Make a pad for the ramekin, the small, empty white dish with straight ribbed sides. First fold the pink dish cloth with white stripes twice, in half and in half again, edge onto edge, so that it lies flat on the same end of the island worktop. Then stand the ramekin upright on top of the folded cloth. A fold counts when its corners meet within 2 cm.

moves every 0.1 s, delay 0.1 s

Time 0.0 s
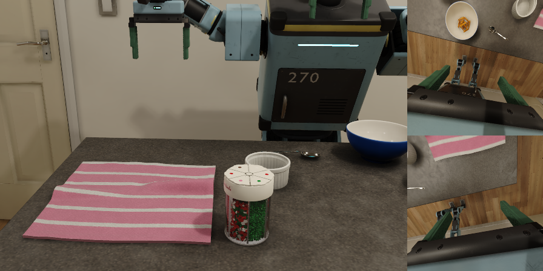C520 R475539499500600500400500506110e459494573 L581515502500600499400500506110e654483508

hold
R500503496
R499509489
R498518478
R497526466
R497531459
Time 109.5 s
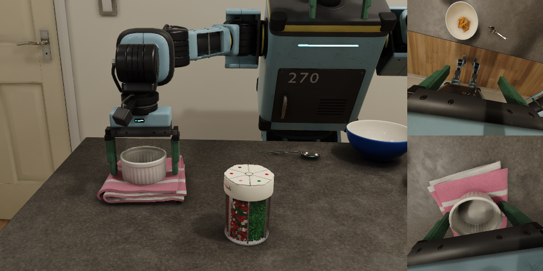C520 R471584436500600500400500499110e480535513 L581516502500600499400500506110e654483508

R500499500
R500495500
R500488500
R500479500
R500471500
R501466501
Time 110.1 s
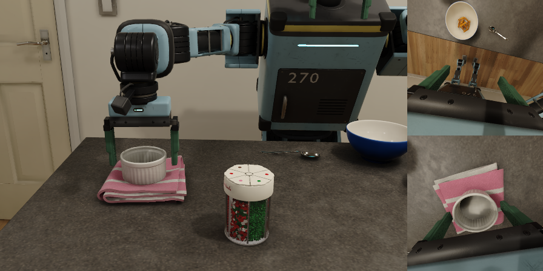C520 R471577437500600500400500499110e481533513 L581515502500600499400500506110e654483508

R501464502
R500461505e503479502
R500459508e500478503
R500466508e500482505
R500479505
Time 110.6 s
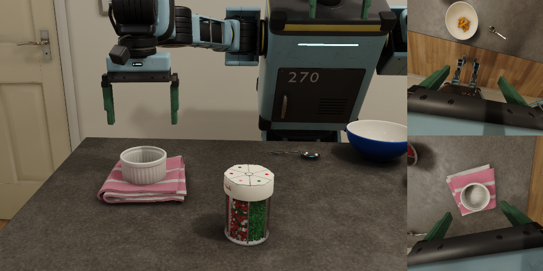C520 R471557439500600500400500499110e482522513 L581515502500600499400500506110e654483508

R500490502
hold
R500500500
hold
hold
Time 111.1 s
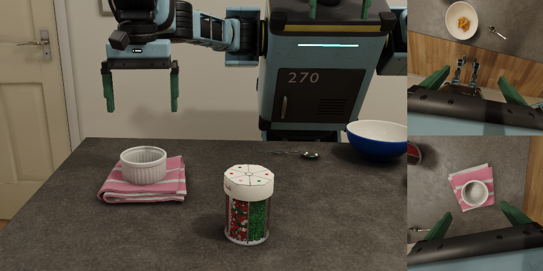C520 R471553440500600500400500499110e483519513 L581515502500600499400500506110e654483508

hold
hold
hold
hold
hold
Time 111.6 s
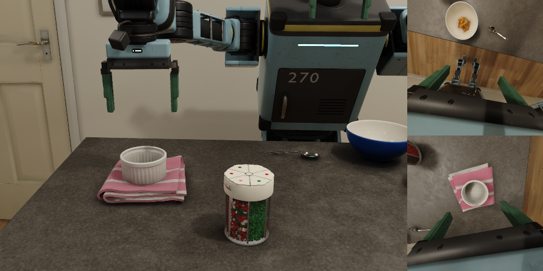C520 R471553440500600500400500499110e483519513 L581515502500600499400500506110e654483508

done
